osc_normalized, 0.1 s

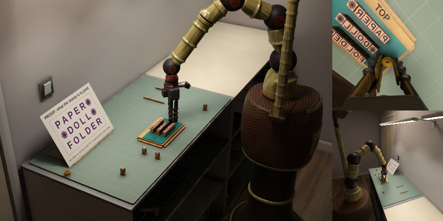R 470 308 969, -1 -1 -100, 75 -66 0, 23. Base. Camera -509 2116 2228, 42 -75 -51, -87 -49 0

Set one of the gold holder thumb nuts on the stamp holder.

[0.003, 0.002, -0.001, 0.001, -0.004, -0.353, 0.74, 0.000, 0.000, 0.000]
